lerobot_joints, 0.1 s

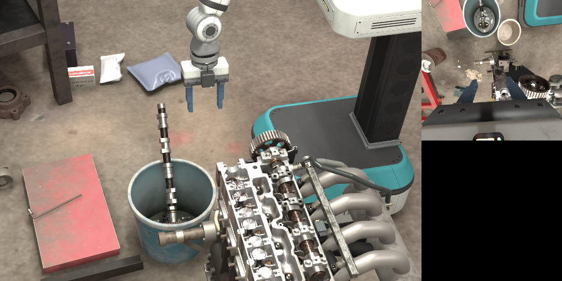R joints -30 53 97 22 25 101, 547 320 811, 1 19 -98, -100 1 -1, 65. Torso joints 555. Camera 846 1574 2031, -17 -67 -72, -98 22 3
{"j1.pos": -29.8, "j2.pos": 53.4, "j3.pos": 97.0, "j4.pos": 21.6, "j5.pos": 25.3, "j6.pos": 100.8, "grip.pos": 59, "t1.pos": 555.0}

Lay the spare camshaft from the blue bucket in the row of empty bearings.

{"j1.pos": -26.7, "j2.pos": 57.5, "j3.pos": 93.7, "j4.pos": 5.3, "j5.pos": 26.4, "j6.pos": 112.7, "grip.pos": 52, "t1.pos": 554.9}
